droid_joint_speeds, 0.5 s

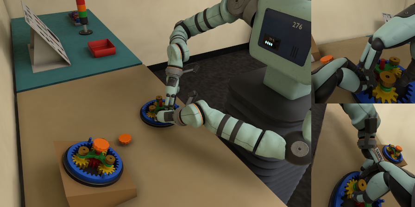R joints 27 56 -41 125 67 -72 37, 381 -159 53, 0 -1 -100, 72 70 -1, 35, tips 13 16 104, 17 63 105, 3 63 105. L joints 41 12 -56 83 50 -43 68, 425 -148 17, -24 -64 -73, -93 36 -1, 0, tips 14 -32 104, 13 -49 105, 5 -37 63. Torso joints 332. Base. Camera 765 489 620, -35 -72 -60, -90 44 0

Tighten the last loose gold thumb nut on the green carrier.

[0.52, -0.12, -0.24, -0.78, 1.83, -0.56, -2.51, 0.56, 0.000, 0.000, 0.000, 0.000, 0.000, 0.000, 0.000, 0.000, 0.000, 0.00, 0.00, 0.00, 0.00, 0.00, 0.00, 0.00, 0.91, 0.000, 0.000, 0.000, 0.000, 0.000, 0.000, 0.000, 0.000, 0.000, 0.001, 0.000, 0.000, 0.000]
